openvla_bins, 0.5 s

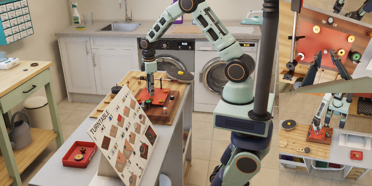R 65 -12 1705, 7 91 41, 23 38 -89, 32. Base. Camera 803, -6 -91 -42

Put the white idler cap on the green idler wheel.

128 131 129 128 128 128 0 128 128 128
